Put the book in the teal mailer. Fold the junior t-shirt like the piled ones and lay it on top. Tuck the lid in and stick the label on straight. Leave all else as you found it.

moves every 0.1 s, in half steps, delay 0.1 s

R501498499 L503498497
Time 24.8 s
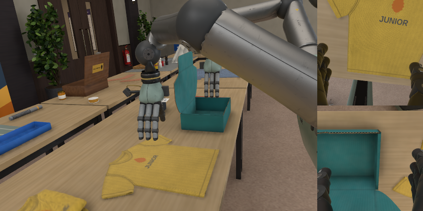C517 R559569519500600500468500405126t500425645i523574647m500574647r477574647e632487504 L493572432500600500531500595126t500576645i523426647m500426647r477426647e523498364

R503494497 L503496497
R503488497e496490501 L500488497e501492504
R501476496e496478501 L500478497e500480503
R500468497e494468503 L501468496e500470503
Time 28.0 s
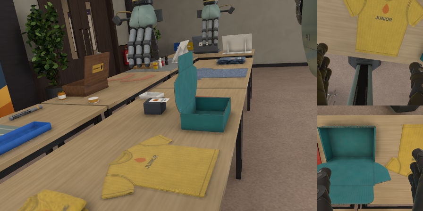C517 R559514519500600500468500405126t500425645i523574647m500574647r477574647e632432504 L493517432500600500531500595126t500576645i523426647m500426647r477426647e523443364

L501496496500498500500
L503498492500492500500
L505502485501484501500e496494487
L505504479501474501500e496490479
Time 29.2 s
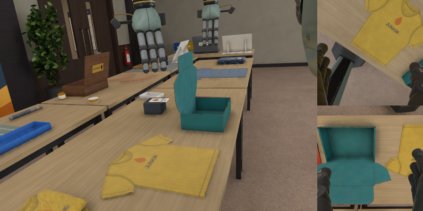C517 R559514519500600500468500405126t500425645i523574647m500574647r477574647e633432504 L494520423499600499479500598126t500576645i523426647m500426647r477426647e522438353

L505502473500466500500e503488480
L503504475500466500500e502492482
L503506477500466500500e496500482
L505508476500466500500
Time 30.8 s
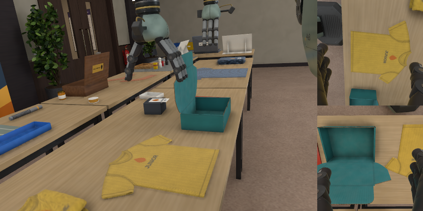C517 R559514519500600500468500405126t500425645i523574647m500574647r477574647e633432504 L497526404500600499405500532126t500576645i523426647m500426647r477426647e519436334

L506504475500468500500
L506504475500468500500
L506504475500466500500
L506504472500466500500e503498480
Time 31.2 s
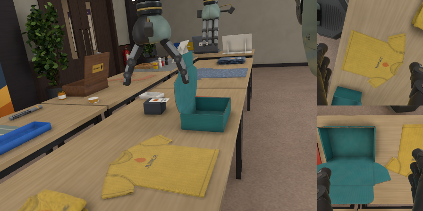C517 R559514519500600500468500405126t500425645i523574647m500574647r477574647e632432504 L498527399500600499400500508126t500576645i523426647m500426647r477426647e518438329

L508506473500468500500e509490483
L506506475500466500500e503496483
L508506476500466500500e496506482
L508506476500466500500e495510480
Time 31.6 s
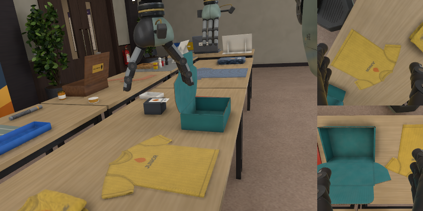C517 R559514519500600500468500405126t500425645i523574647m500574647r477574647e633432504 L499528394500600499402500482126t500576645i523426647m500426647r477426647e519437324

L506504475500466500500e496510479
L506504475500468500500e498508480
L506504475500468500500
L506504475500466500500
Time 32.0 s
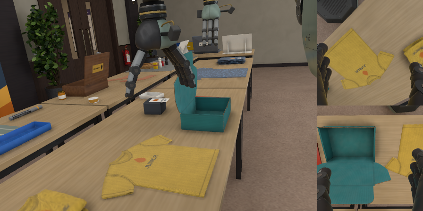C517 R559514519500600500468500405126t500425645i523574647m500574647r477574647e632432504 L500530389500600499409500458126t500576645i523426647m500426647r477426647e518439319

L506504475500466500500
L505504473500466500500
L505504473500468500500e507494482
L505504473500468500500e513486485
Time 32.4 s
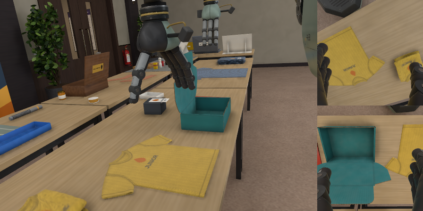C517 R559514519500600500468500405126t500425645i523574647m500574647r477574647e632432504 L501531384500600499423500436126t500576645i523426647m500426647r477426647e517441314

L506504475500466500500e507494482
L508504476500466500500e500506480
L508504476500466500500e499510479
L508506473500466500500e500510477
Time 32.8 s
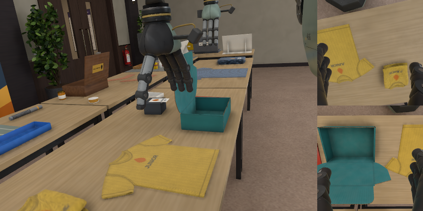C517 R559514519500600500468500405126t500425645i523574647m500574647r477574647e632432504 L502532379500600499442499419126t500576645i523426647m500426647r477426647e519440309

L508506476500470500500
L506506480500476500500
L505504485500482500500
hold
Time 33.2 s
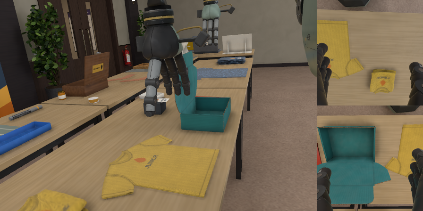C517 R559514519500600500468500405126t500425645i523574647m500574647r477574647e632432504 L503534375501600499460500408126t500576645i523426647m500426647r477426647e519442305

hold
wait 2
L503498497
L503498494
hold
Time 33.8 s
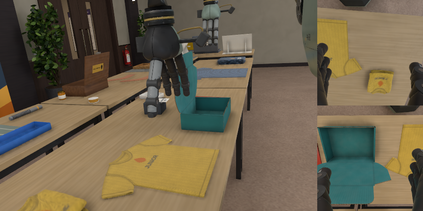C517 R559514519500600500468500405126t500425645i523574647m500574647r477574647e632432504 L503534374501600499462499408126t500576645i523426647m500426647r477426647e519442304

hold
hold
L501498499 B500499500
B499494499
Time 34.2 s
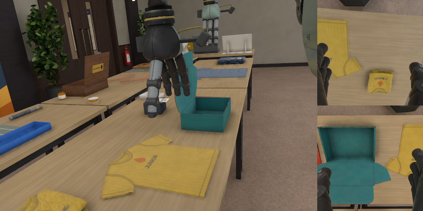C517 R559514519500600500468500405126t500425645i523574647m500574647r477574647e632432504 L503534374501600499462500408126t500576645i523426647m500426647r477426647e519442304

B498486498
B498478497
B497469497
B495461496
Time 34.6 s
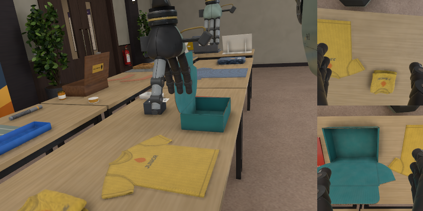C517 R562513524500600500468501405126t500425645i523574647m500574647r477574647e635432509 L505534380501600500461500408126t500576645i523426647m500426647r477426647e521442309

B494454495
B494448493
B494444493
B493440493
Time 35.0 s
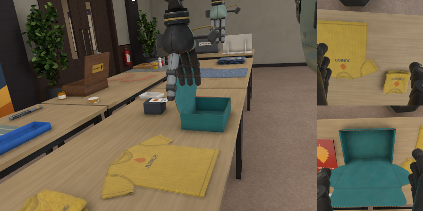C517 R574514545500600500466500406126t500425645i523574647m500574647r477574647e646432526 L515533402501600499460500409126t500576645i523426647m500426647r477426647e528442328

B492437492
B492434492
B492434492
B493435492
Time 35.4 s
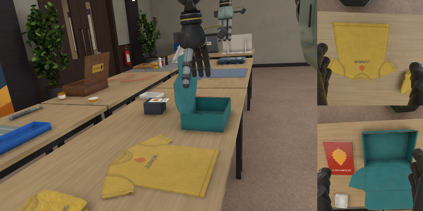C517 R589514571500600500464500407126t500425645i523574647m500574647r477574647e660432550 L527534429501600499458500409126t500576645i523426647m500426647r477426647e539442355

B493436492
B493439493
B493444493
B494449494
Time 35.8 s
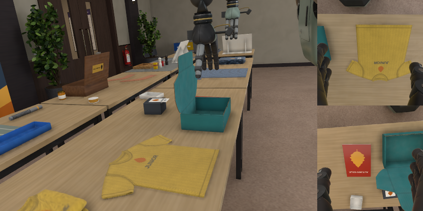C517 R605514597500600500462500408126t500425645i523574647m500574647r477574647e676432575 L540533457501600499456499410126t500576645i523426647m500426647r477426647e550442382

B495455494
B495461495
B496470496
B498478497
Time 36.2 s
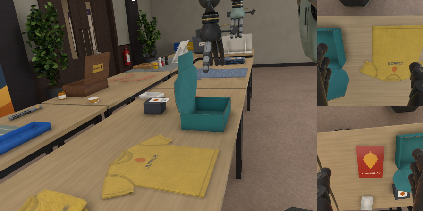C517 R617514615500600500460500408126t500425645i523574647m500574647r477574647e688432592 L549533475500600499454499411126t500576645i523426647m500426647r477426647e558442402

B499486498
B499494500
hold
hold
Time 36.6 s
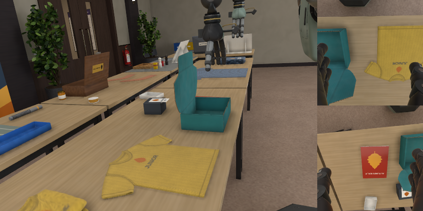C517 R620514619500600500460500408126t500425645i523574647m500574647r477574647e692432598 L551534480501600499454499411126t500576645i523426647m500426647r477426647e561442408

hold
hold
hold
hold
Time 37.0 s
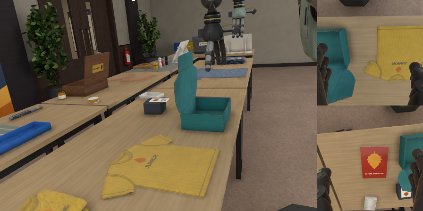C517 R620514619500600500460500408126t500425645i523574647m500574647r477574647e692432598 L551533480501600499454499411126t500576645i523426647m500426647r477426647e561442408

hold
hold
hold
R503498500500502500500
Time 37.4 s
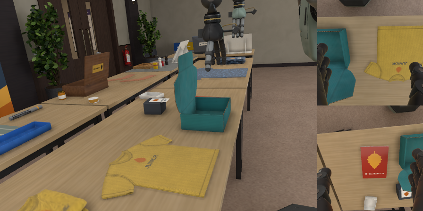C517 R620514619500600500460500408126t500425645i523574647m500574647r477574647e692432598 L551533480501600499454499411126t500576645i523426647m500426647r477426647e561442408

R507500507500506503500
R510502516497512506500
R515504524496518507500
R521508533494524508500e525522512
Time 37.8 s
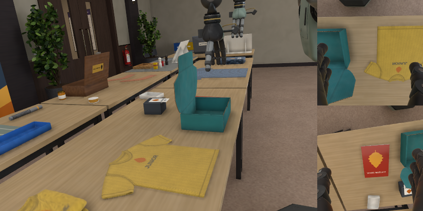C517 R621514621498600498454498411126t500425645i523574647m500574647r477574647e694433599 L551534480501600499454500411126t500576645i523426647m500426647r477426647e561442408

R523512539494530511500e532528513
R527518543490534513500e536538518
R532528547487538512500e539548523
R532540550486542514500e539558526
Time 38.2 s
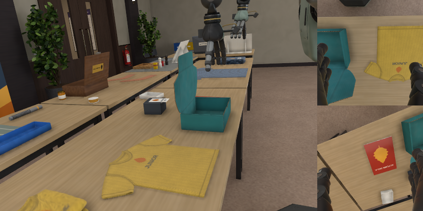C517 R626518631488599493436487425126t500425645i523574647m500574647r477574647e701440602 L551533480501600499454500411126t500576645i523426647m500426647r477426647e561442408

R532550550484546512500
R530564546480548511500
R525576537476548509500
R516590529473546507500e516592531
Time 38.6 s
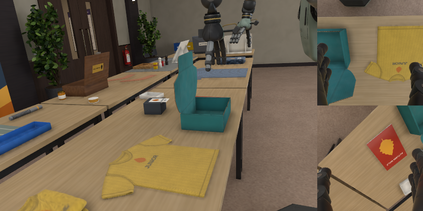C517 R632531641475596485416471454126t500425645i523574647m500574647r477574647e710454607 L552533480501600499454500411126t500576645i523426647m500426647r477426647e561442408

R507602521473544504500e505596531
R494612508472544499500e495600530
R482616495470540498500e480600528
R468618484470536492500e461602529
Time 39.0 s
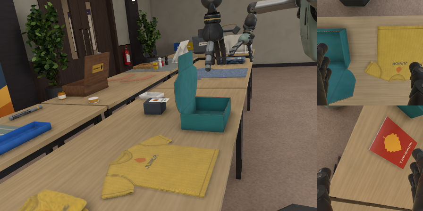C517 R631557645466590473407464496126t500425645i523574647m500574647r477574647e711480615 L551533480501600499454500411126t500576645i523426647m500426647r477426647e561442408

R452618474472532488500
R441610465476526487500e437584521
R434602458479522484500e425572517
R426588455485518481500e411558517
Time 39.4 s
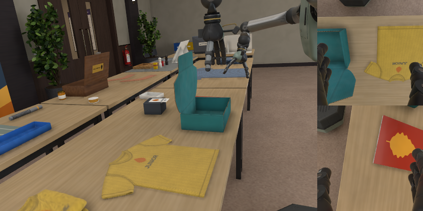C517 R621579640467587463406473519126t500425645i523574647m500574647r477574647e702495619 L551533480501600499454499411126t500576645i523426647m500426647r477426647e561442408

R423578455489514480500e404550509
R424564459495512477500e398538504
R427552465500510477500e394524502
R427536473506508477500e395508495
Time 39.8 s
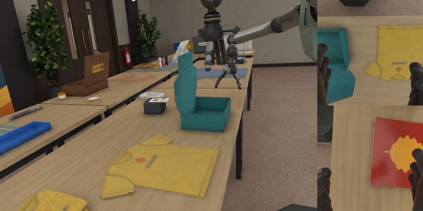C517 R604596631478588459405491531126t500425645i523574647m500574647r477574647e682506621 L551533480500600499454499411126t500576645i523426647m500426647r477426647e561442408

R432522485513508479500e400496494
R435508496517508481500e403488488
R439496506522506482500e408478483
R443486513523506486500e413472484
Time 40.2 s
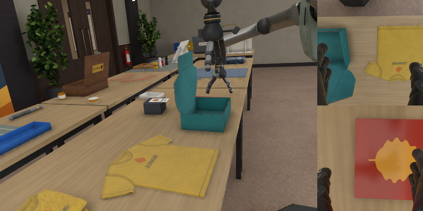C517 R590600629490594468407502536126t500425645i523574647m500574647r477574647e661505620 L551533480500600499454499411126t500576645i523426647m500426647r477426647e561442408

R447476520524506488500e424470479
R453470523524506491500e431470480
R460468525523506492500e438470479
R466466525521506493500e445470478
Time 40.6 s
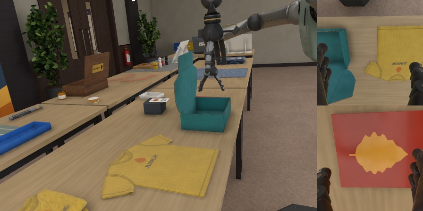C517 R579596635497599485409504541126t500425645i523574647m500574647r477574647e645499616 L551534480501600499454499411126t500576645i523426647m500426647r477426647e561442408

R471466522518506496500e455474482
R476470518517504497500e466482482
R483476514513502499500e473486487
R493486507507502499500
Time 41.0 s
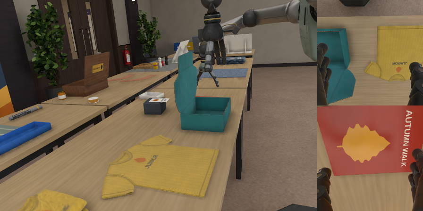C517 R572589640500600498410501544126t500425645i523574647m500574647r477574647e636492613 L551534480501600499454499411126t500576645i523426647m500426647r477426647e561442408

R497490503
hold
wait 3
R504498496
R506496494
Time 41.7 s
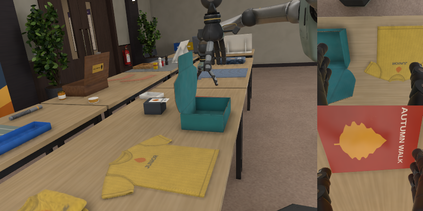C517 R571588641500600499411501545126t500425645i523574647m500574647r477574647e635492612 L551533480501600499454499411126t500576645i523426647m500426647r477426647e562442408

hold
hold
R500500497
R493512496
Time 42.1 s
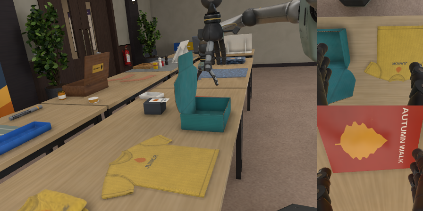C517 R572588641500600499411501545126t500425645i523574647m500574647r477574647e636491613 L551533480501600499454499411126t500576645i523426647m500426647r477426647e562442408

R486528494
R476546492
R469560491
R469568488
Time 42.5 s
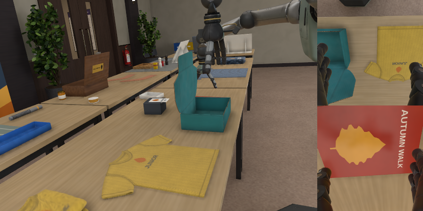C517 R569594640501600499411501545126t500425645i523574647m500574647r477574647e631496609 L551533480501600499454499411126t500576645i523426647m500426647r477426647e561442408

R475564488
R485552493
R493540496
R500524497
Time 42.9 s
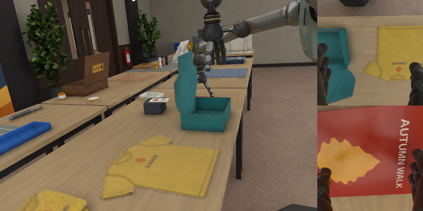C517 R563608639501600499411501545126t500425645i523574647m500574647r477574647e619507599 L551534480501600499454499411126t500576645i523426647m500426647r477426647e562442408

R503510497
R504506499501500501500
R506506497
hold
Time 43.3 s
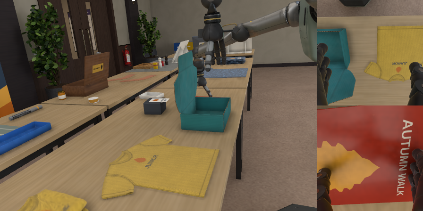C517 R562612639500600499411501545126t500425645i523574647m500574647r477574647e617511596 L551533480501600499454500411126t500576645i523426647m500426647r477426647e562442408

hold
hold
R504502496
R504504496
